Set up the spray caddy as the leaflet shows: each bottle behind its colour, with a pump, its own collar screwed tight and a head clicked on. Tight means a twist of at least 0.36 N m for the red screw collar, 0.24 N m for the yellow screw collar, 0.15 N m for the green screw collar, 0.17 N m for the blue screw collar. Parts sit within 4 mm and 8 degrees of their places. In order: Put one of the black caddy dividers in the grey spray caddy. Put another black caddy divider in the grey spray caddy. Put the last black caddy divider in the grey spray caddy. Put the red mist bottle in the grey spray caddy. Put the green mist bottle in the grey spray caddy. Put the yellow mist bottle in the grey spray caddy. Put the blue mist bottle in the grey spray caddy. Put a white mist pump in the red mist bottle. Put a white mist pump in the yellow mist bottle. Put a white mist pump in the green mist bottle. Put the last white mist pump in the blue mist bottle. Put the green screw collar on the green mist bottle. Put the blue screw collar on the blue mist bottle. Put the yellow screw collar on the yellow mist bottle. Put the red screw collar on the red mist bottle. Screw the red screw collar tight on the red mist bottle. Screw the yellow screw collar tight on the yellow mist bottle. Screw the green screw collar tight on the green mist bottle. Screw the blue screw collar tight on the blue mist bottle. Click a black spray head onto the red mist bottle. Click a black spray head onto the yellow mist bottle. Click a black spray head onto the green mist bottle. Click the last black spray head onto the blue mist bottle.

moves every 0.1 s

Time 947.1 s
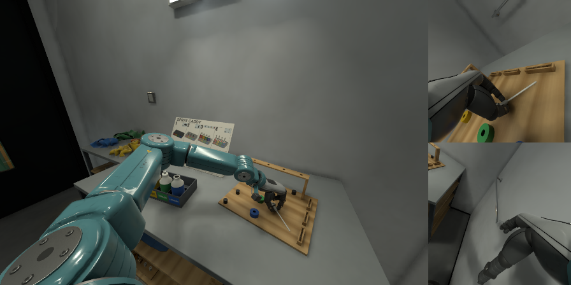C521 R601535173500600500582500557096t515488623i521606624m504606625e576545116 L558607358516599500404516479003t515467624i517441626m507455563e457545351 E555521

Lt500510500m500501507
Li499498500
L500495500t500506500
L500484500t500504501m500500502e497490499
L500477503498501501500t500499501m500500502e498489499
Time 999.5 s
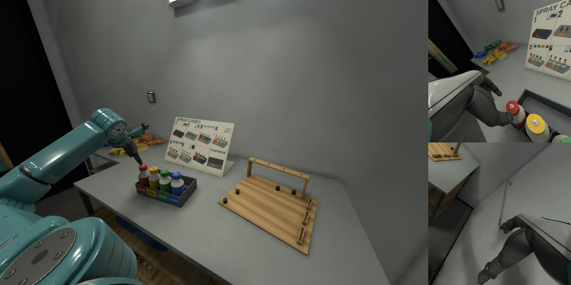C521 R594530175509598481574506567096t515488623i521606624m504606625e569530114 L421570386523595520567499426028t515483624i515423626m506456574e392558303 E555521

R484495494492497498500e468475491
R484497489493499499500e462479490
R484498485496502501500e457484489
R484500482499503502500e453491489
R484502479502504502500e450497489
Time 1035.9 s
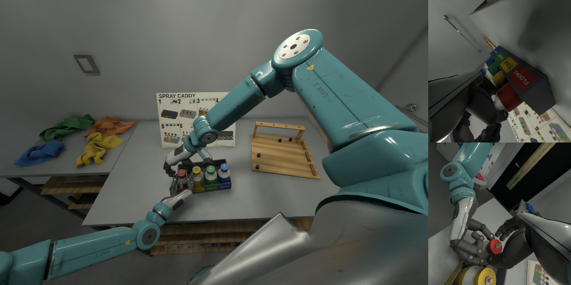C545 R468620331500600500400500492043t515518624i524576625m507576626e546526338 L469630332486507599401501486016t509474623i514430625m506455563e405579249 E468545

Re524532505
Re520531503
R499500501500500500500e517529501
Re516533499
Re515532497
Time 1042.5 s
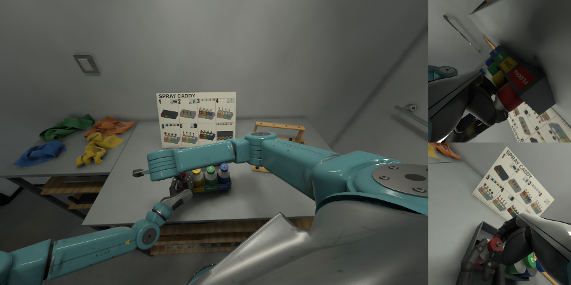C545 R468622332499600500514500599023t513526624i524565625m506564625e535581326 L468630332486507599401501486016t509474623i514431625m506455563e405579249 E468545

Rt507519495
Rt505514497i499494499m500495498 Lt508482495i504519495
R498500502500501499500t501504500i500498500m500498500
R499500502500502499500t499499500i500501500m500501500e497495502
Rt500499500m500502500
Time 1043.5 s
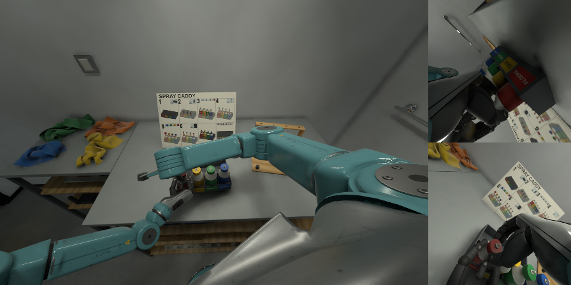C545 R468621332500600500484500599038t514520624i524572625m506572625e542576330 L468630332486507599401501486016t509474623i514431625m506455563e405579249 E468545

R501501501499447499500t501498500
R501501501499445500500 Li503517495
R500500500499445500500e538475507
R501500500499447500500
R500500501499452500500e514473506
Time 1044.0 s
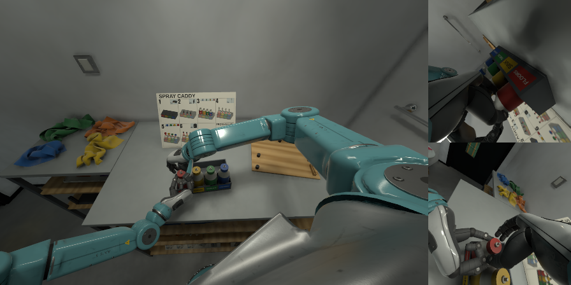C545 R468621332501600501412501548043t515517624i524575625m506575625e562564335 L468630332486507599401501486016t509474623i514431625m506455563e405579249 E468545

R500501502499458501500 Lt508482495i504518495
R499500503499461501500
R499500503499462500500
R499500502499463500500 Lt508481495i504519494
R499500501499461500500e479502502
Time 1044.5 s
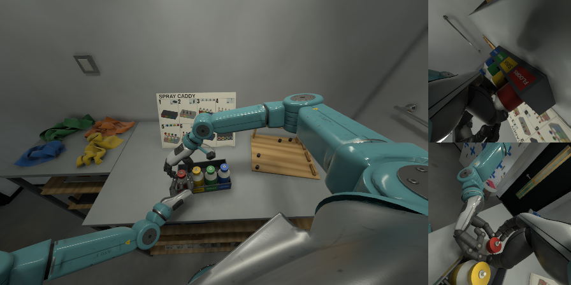C545 R468621332501600500406501467043t515517624i524575625m506575625e559557337 L468630332486507599401501486016t509474623i515431625m506455563e405579249 E468545

R500501500499456500500
R499500500500452500500 Li504520494
R499500500500449500500e455503498 Lt508480494
R499501500500447500500
R499501501500445500500
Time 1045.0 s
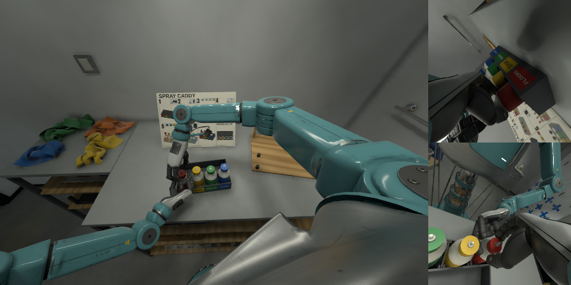C545 R468620332500600500467500406043t515517624i524575625m506575625e539559336 L468630332486507599401501486016t509474623i515431625m506455563e405579249 E468545

R500501501500448499500e448495486
R500504501501461499500
R500506501501476499500t500505500i500497500m500497500 Lt508479494i504521493
Rt500506500i500495500m500495500
Rt500506500
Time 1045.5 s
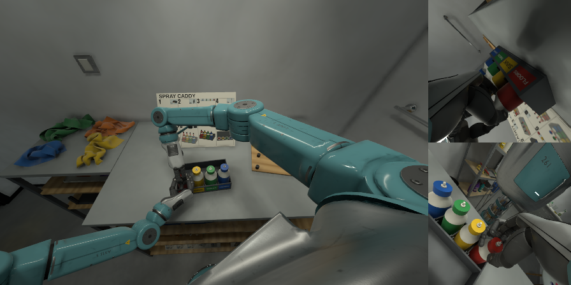C545 R468622332500600499526499404037t515521624i523572625m506573625e521559331 L468630332486507599401501486016t508474623i515431624m506455563e405579249 E468545

R500502501501502500500t500505500i500496500m500495500
R500501501501503500500t500504500i500495500m500495500 Lt508480495i503520494
R500501501500505500500t500504500i500495500m500495500
R500501501500510500500t500504500i500501500m500501500
R500501502500527500500t500501500i500499500m500499500 Lt508481495i503519495
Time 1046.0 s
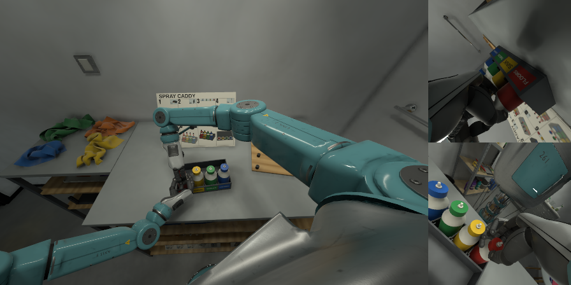C545 R468622332500600500518500402027t515526625i524568626m506569626e524559332 L468630332486507599401501486016t508474623i514431625m506455563e405579249 E468545

R500501502500543500500t501507498i499496499m500495498e541502513
R500501501500550500500t502513496i499491498m500491497 Lt508483496i503518495
R500501501500552500500t502517495i499489497m499489496 Li503517495
R500500502500552501500e551498505 Lt508484497i503516496
R500500502500551501500t502517495 Lt508485497
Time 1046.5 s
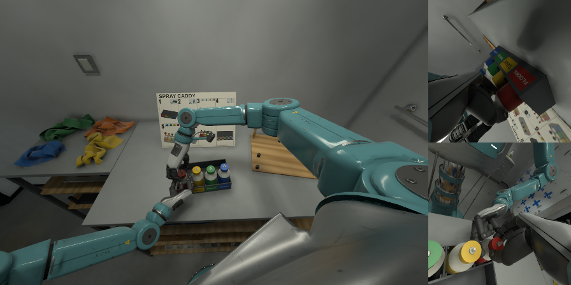C545 R468622332501600501435501424024t515528624i525567625m506567625e548560337 L468630332486507599401501486016t508474623i514431625m506455563e405579249 E468545

R500500502500546501500m500491497e534488502
R499500502500541501500 Li503515496
R500500502500538501500 Lt508486497
R500500502500537501500e514500498 Li503514497
R500500501500537500500
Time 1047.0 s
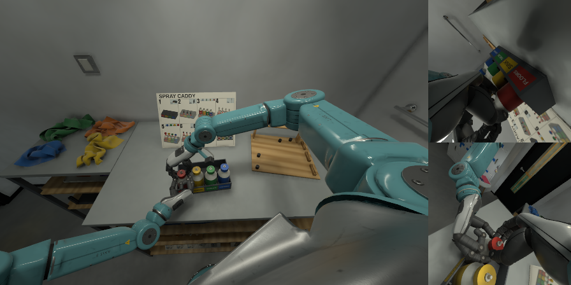C545 R468622332501600500401501484024t515528624i525567625m506567625e561555337 L468630332486507599401501486016t508474623i514430625m506455563e405579249 E468545

R500500501500540500500
R499500502500544501500
R499500502500547501500
R499500502500550500500 Lt508488498i503513497
R499500502501552500500e465520496
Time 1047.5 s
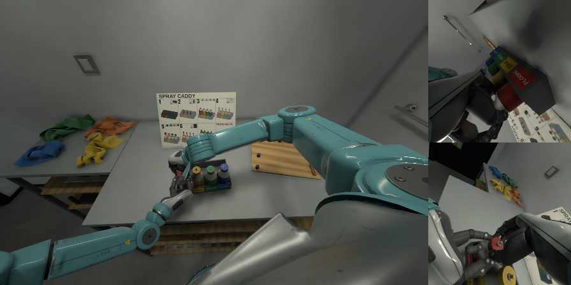C545 R468623332500600499420501560024t515528624i525567625m506567625e557566335 L468630332486507599401501486017t508474623i514430625m506455563e405579249 E468545

R499500502501552500500
R499500503501552500500
R499500502500552500500e454518486
R500499502501542499500
R500499502501522499500
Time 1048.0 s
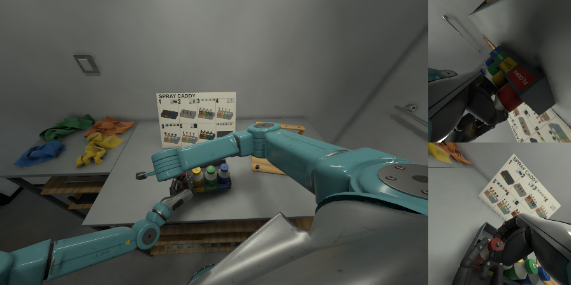C545 R468622332499600500508500600024t514527624i525566625m506566625e536576329 L468630332486507599401501486017t508475623i514430625m506455563e405579249 E468545

hold
Rt503518495i498491498m500494498
hold
R499499502500500499500t502510498i499495499m500496499
R500499502500501499500t500501500i500499500m500499500e497495502 Lt507489498i502512497
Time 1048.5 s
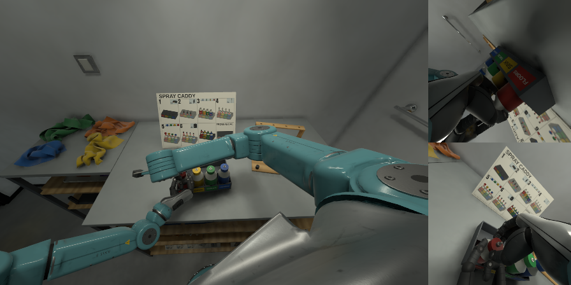C545 R468622332500600500514500599024t514527624i525566625m506566625e534577328 L468630332486507599401501486017t508475623i514430625m506455563e405579249 E468545

Rt500499500i500501500m500501500e498492504
R500498502t500499500i500502500m500502500
R500498501499495500500t500499499i500503499m500503499e503491505 Lt508488498
R500497501499487500500t500499500i500503500m500503500
R500497501500475500500t501494500i500507500m500507500 Lt508487497i503513497
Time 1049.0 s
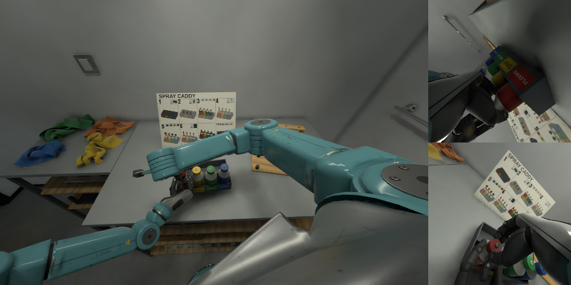C545 R468621332500600500507500600031t514523624i525569625m506569625e535572331 L468630332486507599401501486017t508475624i514430625m506455563e405579249 E468545

R500499501500460500500t501493500m500507501
R500500501499450500500t501495500i499505500
R500501500499446500500t500498500 Li503514496
R500501500499445500500 Lt508485497i503515496
R500501500499445500500t500501500 Li503516496
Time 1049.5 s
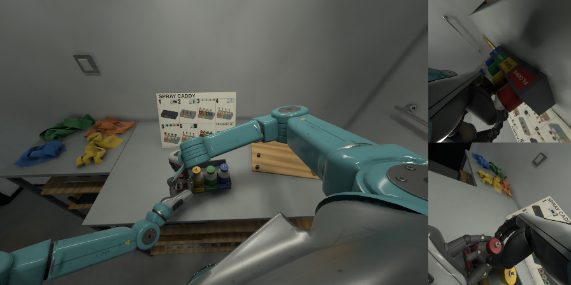C545 R468621332501600500427501568043t515517624i524575625m506576626e556564336 L468630332486507599401501486017t508475623i514430625m506455563e405579249 E468545

R500500501499448500500e523476504 Lt508482495i503518495
R500500501499455501500
R500500502499460501500
R500500502499463501500 Lt508483496
R499500502499464500500
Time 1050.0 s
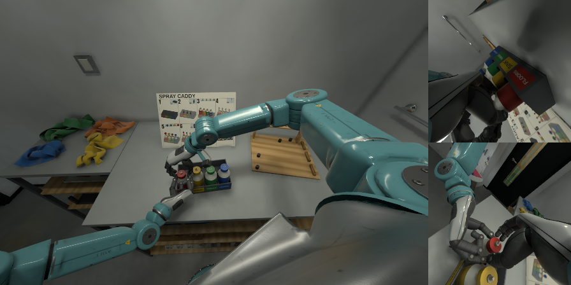C545 R469621332501600500400501492043t515518624i524575625m506576626e561554337 L468630332486507599401501486016t508474623i514430625m506455563e405579249 E468545

R498500501499464500500
R499500501500460500500e479505501
R500500500500455500500
R499500500499451501500
R499501500499447500500e454506496
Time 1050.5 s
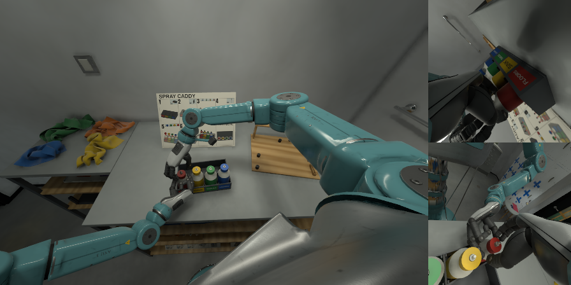C545 R468621332500600500435500424043t515518624i524575625m506576626e548557338 L468630332486507599401501486016t508474623i514431625m506455563e405579249 E468545

R499501500500445500500
R499500500500445500500
R500501500500451499500e450497487
R500504501501464499500
R500506502501479499500t500505500i500496500m500495500
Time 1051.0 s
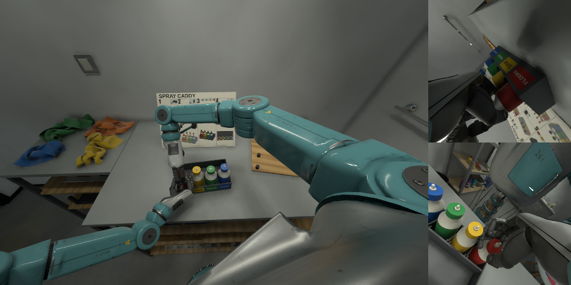C545 R468621332499600499515499401043t515518624i524575625m506576626e523557333 L468630332486507599401501486016t508474623i514430625m506455563e405579249 E468545

Ri500495500m500494500
R501502501501499499500t500505500
R500502501501502500500t500504500i500496500m500494500
R500501501501504500500t500504500i500496500m500494500
R500501501500505500500t500504500i500496500m500494500
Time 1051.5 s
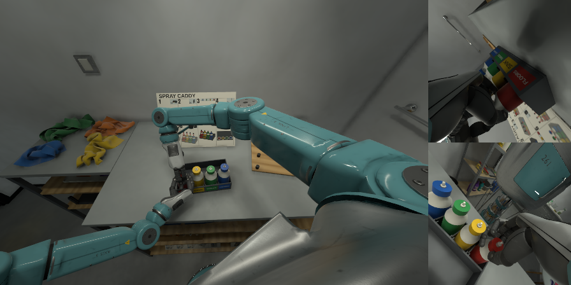C545 R468622332500600500525500403030t515524624i524569625m506569626e522557332 L468630332486507599401501486016t508474623i514431625m506455563e405579249 E468545

R500501501500513500500t500505500i500496500m500500499
R500501502500530500500t500500499i500496500
R500501502500545500500t500505499i500498500m500495498e543500513
R500501501500551500500t501511497i499495498m500490497
R499500502500552500500t502518495i499492497m500487496
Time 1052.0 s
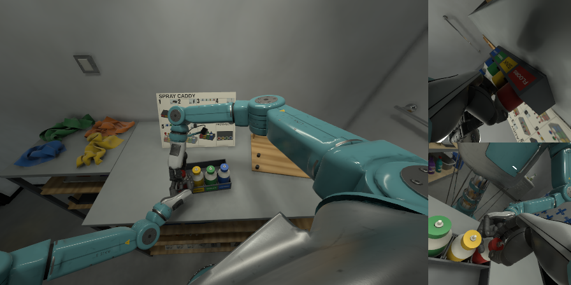C545 R468622332501600501465501406025t515527624i524566625m506568626e538558337 L468630332486507599401501486016t508474623i514431625m506455563e405579249 E468545

R499500502500553501500e549495505
R500500502500550501500
R500500502500544501500
R500500503500539501500e521485502
R500500503500536501500t500517495
